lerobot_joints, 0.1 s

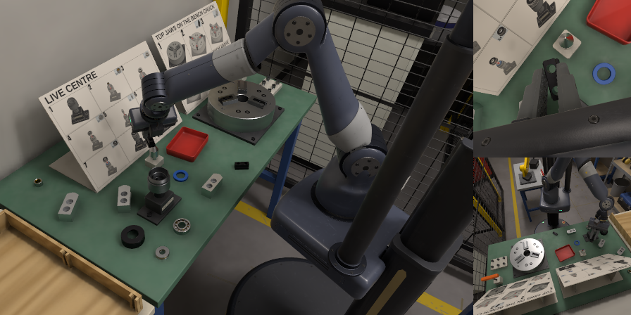R joints -41 41 80 -32 49 80, 524 290 177, 43 -15 -89, -34 -94 0, 14. Torso joints 529. Base. Camera -177 749 863, 47 -57 -67, -70 -71 11
{"j1.pos": -41.3, "j2.pos": 41.3, "j3.pos": 80.2, "j4.pos": -32.0, "j5.pos": 49.1, "j6.pos": 80.3, "grip.pos": 12, "t1.pos": 528.6, "forward.pos": 0.0, "left.pos": 0.0, "turn_left.pos": 0.0}

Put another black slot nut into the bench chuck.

{"j1.pos": -34.7, "j2.pos": 37.6, "j3.pos": 83.7, "j4.pos": -31.4, "j5.pos": 47.4, "j6.pos": 76.2, "grip.pos": 9, "t1.pos": 528.6, "forward.pos": -0.1, "left.pos": 0.0, "turn_left.pos": 0.0}
